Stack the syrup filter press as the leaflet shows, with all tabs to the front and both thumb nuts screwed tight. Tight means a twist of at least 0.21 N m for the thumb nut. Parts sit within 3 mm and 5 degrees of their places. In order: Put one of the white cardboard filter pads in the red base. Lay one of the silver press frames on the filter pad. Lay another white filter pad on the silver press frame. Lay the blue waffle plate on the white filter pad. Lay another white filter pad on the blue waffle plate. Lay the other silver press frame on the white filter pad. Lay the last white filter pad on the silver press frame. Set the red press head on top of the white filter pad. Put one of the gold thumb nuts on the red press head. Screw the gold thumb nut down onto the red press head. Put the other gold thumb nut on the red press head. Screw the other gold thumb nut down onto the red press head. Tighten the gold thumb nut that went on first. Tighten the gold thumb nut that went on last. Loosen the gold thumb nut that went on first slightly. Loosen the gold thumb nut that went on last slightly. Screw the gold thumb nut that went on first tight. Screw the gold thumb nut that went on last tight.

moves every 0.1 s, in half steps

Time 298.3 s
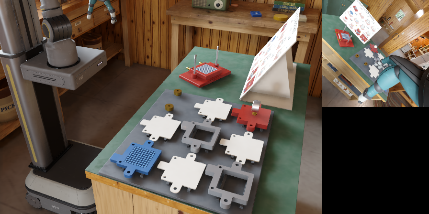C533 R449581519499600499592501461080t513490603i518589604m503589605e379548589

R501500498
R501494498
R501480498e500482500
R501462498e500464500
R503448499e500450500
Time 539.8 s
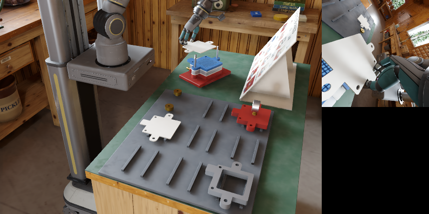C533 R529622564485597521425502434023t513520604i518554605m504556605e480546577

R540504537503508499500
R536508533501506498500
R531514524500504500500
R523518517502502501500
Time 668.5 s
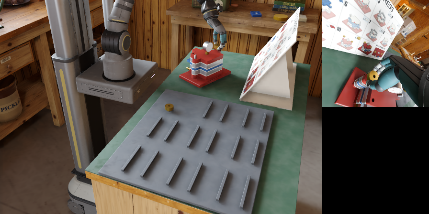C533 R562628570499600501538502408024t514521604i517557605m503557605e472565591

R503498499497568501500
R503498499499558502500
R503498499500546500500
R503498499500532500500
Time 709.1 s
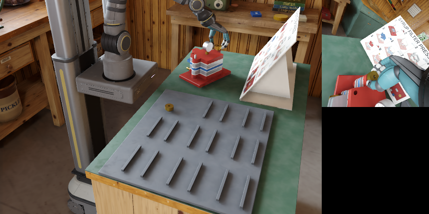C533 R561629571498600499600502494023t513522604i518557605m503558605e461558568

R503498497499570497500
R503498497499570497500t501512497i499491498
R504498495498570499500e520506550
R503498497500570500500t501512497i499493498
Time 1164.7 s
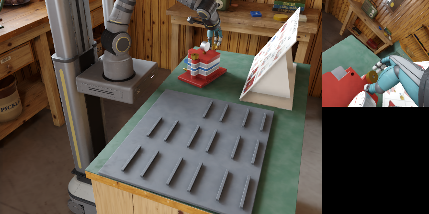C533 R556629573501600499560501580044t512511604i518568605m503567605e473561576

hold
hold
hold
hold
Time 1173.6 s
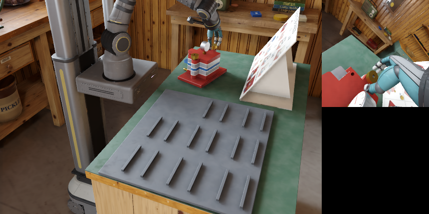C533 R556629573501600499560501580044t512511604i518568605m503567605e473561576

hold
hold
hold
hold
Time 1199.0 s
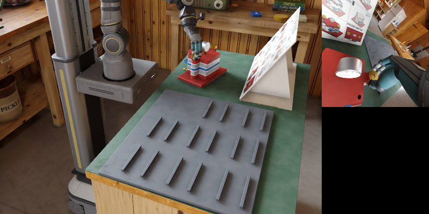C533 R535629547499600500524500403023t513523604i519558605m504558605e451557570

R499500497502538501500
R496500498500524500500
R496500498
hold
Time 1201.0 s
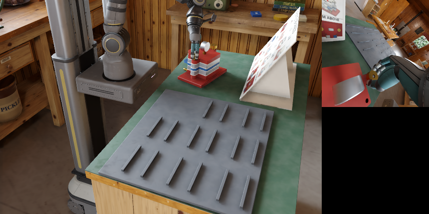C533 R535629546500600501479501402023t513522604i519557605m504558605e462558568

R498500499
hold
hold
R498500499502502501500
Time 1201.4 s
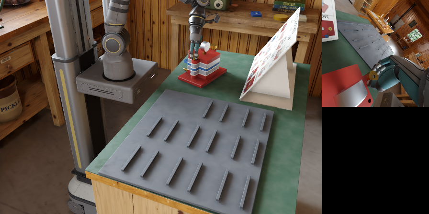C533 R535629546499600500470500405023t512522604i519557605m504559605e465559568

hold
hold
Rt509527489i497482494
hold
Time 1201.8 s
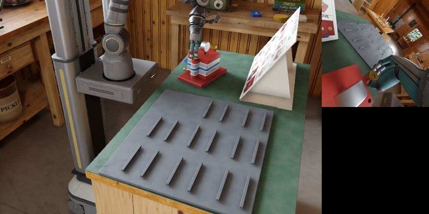C533 R535629546499600501470501405023t512522604i519557605m504558605e465559568

hold
R496500498500522500500
R496500498500540500500
R496500498500540500500
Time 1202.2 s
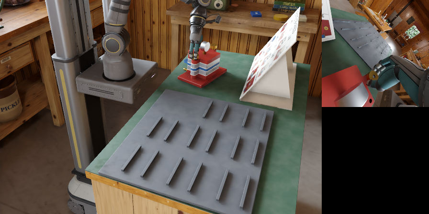C533 R535629546499600501461501408023t512522604i518557605m504558605e467559568

hold
R496500500
R496500500502504501500
hold
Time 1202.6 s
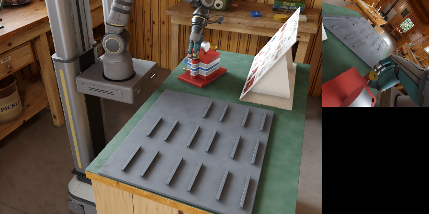C533 R535629546500600501453501412023t512522604i518557605m504558605e469560567

hold
hold
hold
hold
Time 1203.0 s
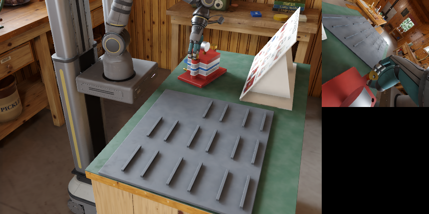C533 R535629546500600501452501412023t512522604i518557605m504558605e469560567

R497500501500522500500
R497500501500540500500
R497500501502540501500
hold
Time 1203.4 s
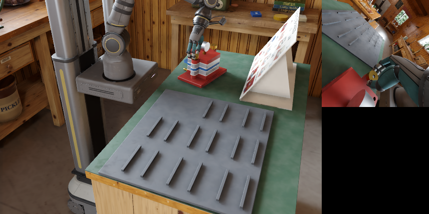C533 R534629546500600501441501419023t512522604i518558605m504558605e473561566

hold
R500500500500504500500
hold
hold
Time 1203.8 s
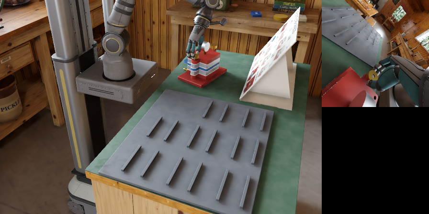C533 R534629546500600501436501423022t512522604i517558605m503557605e473561566

hold
hold
R500500500500504500500
R500500500500522500500t510527489
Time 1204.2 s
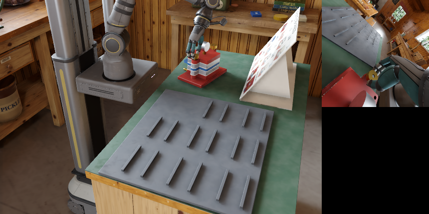C533 R534629546500600501436501423022t512522604i517558605m503557605e473561566

R500500500500540500500
R500500500500538500500
hold
hold
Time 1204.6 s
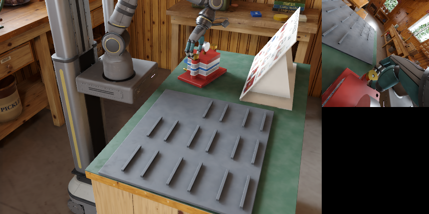C533 R534629546500600501423501436022t511522604i517558605m504556605e477562565

hold
hold
hold
hold
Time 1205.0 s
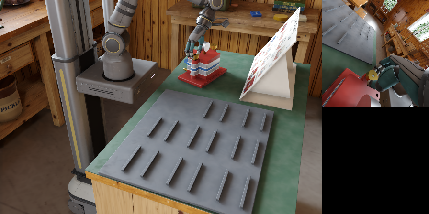C533 R534629546500600501423501436022t511522604i517558605m504556605e477562565

R501500498502524501500
R501500498502542501500
R501502498502540501500t512527488i499481493m500492497
R500500500500524500500
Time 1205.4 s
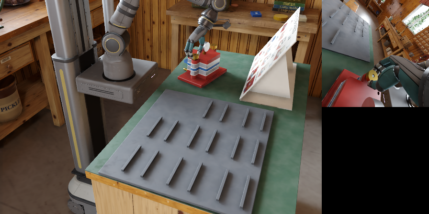C533 R534629546500600502414501450022t509523604i518558605m504556605e480564564

R500500500
hold
hold
Rt515527489
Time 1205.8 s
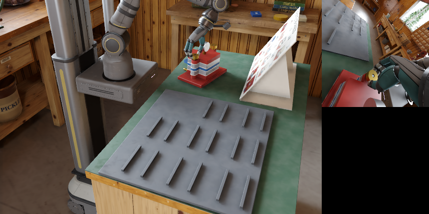C533 R534629546500600501412501452021t510523603i518558605m503556605e480564564

hold
R501500498500504500500
R501500498500522500500
R501500498500540500500
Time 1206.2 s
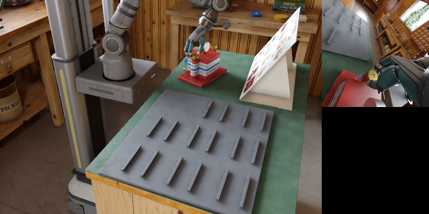C533 R534629547500600501411501454022t510523604i518558605m503556605e481564564

R501500498500540500500
hold
hold
Rt516528488
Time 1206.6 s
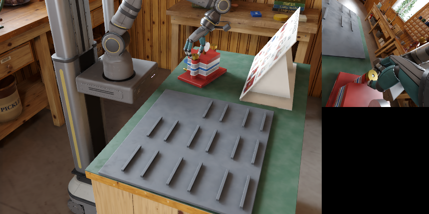C533 R534629547500600501405501469022t510523604i518558605m503556605e483565563

hold
hold
hold
hold
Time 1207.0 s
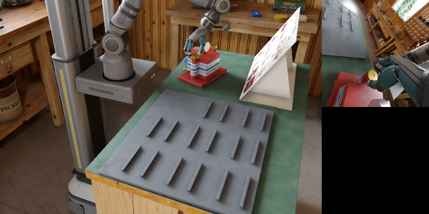C533 R534629547500600501405501469022t511523604i518558605m503556605e483565563

hold
R500500496500506500500
R500500496500518500500
R500498496500532500500
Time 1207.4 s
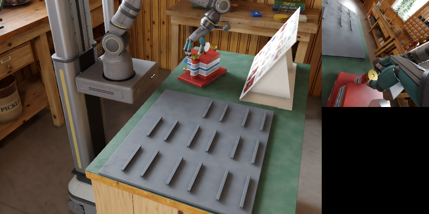C533 R534629547500600501404501472022t511523604i518558605m503556605e483565563

R500498496500530500500
hold
hold
hold
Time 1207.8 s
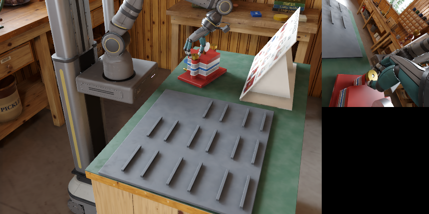C533 R534629547500600501402501483022t510523604i518558605m503556605e484566563

hold
hold
hold
Rt510516495i499489497m500496499
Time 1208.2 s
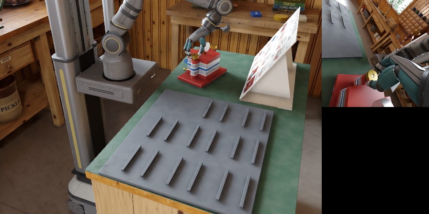C533 R534629547500600501401501483022t510523604i518558605m503556605e484566563

Rt501501500i500499500m500499500
Rt500499500i500501500m500501500
Rt501499500i500502500m500502500
R501500498t502499500i500502500m500502500
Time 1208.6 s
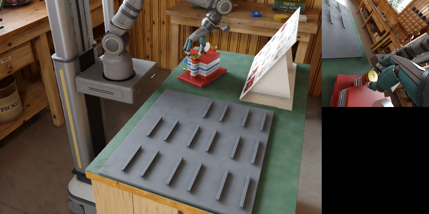C533 R534629546501600501401501484026t508520604i518560605m503558605e484566563

Rt502498500i500503500m500503500
Rt502491500i500508500m500508500
Rt503489500i500508500m500509500
Rt502492500i500505500
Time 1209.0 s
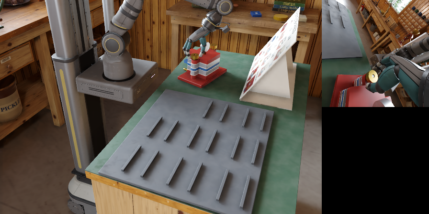C533 R534629546501600501401501484039t511514604i518566605m503564605e484566562

Rt502497500
hold
hold
hold
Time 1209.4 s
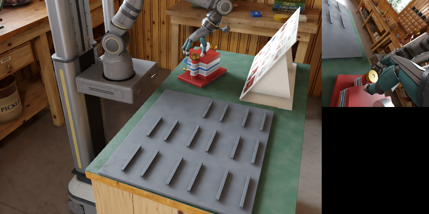C533 R534629546500600501401501484045t513510604i518568605m503568605e484566562

hold
hold
hold
hold
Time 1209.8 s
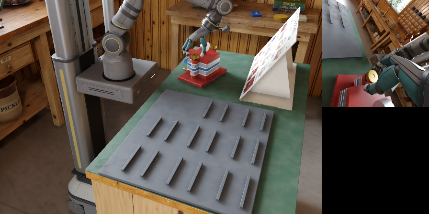C533 R534629546500600501401501484044t513511604i518568605m503568605e484566562

hold
hold
hold
hold
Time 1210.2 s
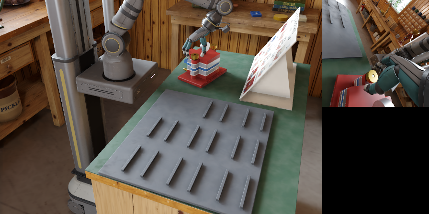C533 R534629546500600501401501484044t513511604i518568605m503568605e484566562

hold
hold
hold
hold
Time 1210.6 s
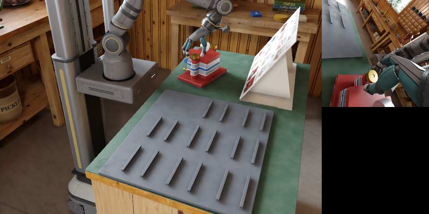C533 R534629546500600501401501484044t513511604i518568605m503568605e484566562

hold
hold
hold
hold
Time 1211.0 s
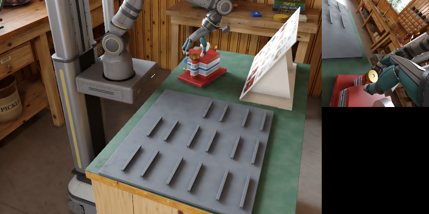C533 R534629546500600501401501484044t513511604i518568605m503568605e484566562

hold
hold
hold
hold
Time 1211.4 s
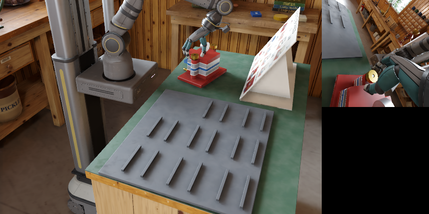C533 R534629546500600501401501484044t513511604i518568605m503568605e484566562

hold
hold
hold
hold
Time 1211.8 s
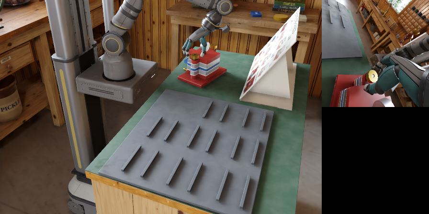C533 R534629546500600501401501484044t513511604i518568605m503568605e484566562

hold
hold
hold
hold
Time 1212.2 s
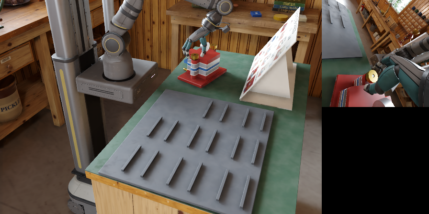C533 R534629546500600501401501484044t513511604i518568605m503568605e484566562

hold
hold
hold
hold
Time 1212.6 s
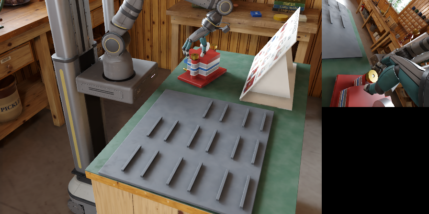C533 R534629546500600501401501484044t513511604i518568605m503568605e484566562

hold
hold
hold
hold
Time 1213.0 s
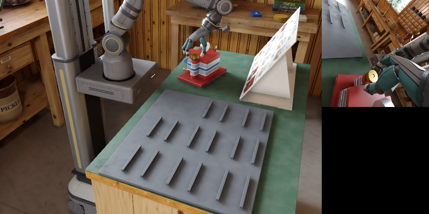C533 R534629546500600501401501484044t513511604i518568605m503568605e484566562

hold
hold
hold
hold
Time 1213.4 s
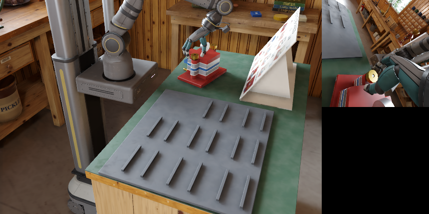C533 R534629546500600501401501484044t513511604i518568605m503568605e484566562

hold
hold
hold
hold
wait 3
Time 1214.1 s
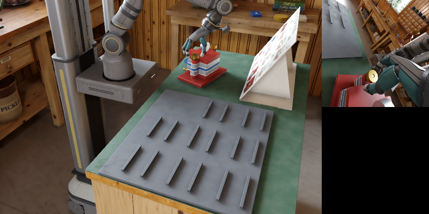C533 R534629546500600501401501484044t513511604i518568605m503568605e484566562

hold
hold
hold
hold
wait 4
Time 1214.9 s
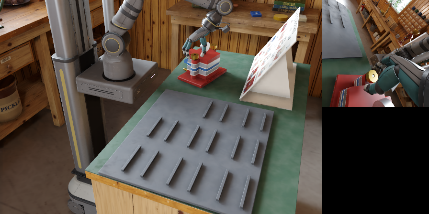C533 R534629546500600501401501484044t513511604i518568605m503568605e484566562

hold
hold
hold
hold
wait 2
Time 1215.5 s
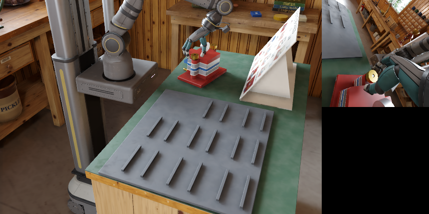C533 R534629546500600501401501484044t513511604i518568605m503568605e484566562

hold
hold
hold
hold
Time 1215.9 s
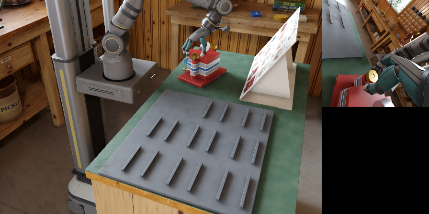C533 R534629546500600501401501484044t513511604i518568605m503568605e484566562

hold
hold
hold
hold
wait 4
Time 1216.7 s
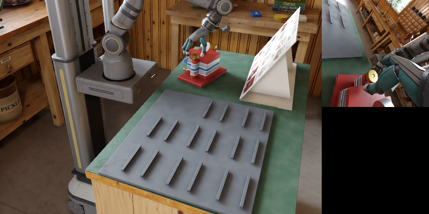C533 R534629546500600501401501484044t513511604i518568605m503568605e484566562

hold
hold
hold
hold
hold
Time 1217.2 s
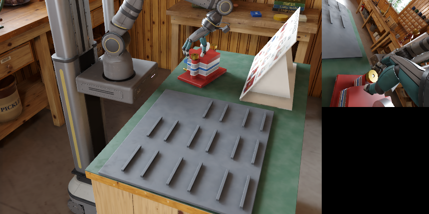C533 R534629546500600501401501484044t513511604i518568605m503568605e484566562

hold
hold
hold
hold
hold
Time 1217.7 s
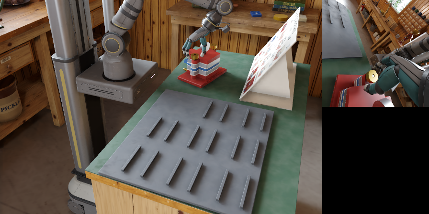C533 R534629546500600501401501484044t513511604i518568605m503568605e484566562

hold
hold
hold
hold
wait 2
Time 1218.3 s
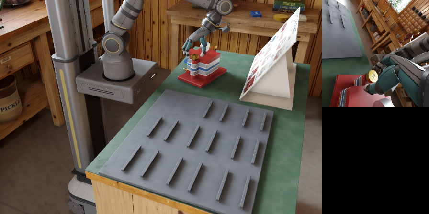C533 R534629546500600501401501484044t513511604i518568605m503568605e484566562

hold
hold
hold
hold
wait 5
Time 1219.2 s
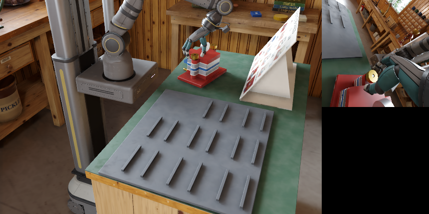C533 R534629546500600501401501484044t513511604i518568605m503568605e484566562

hold
hold
hold
hold
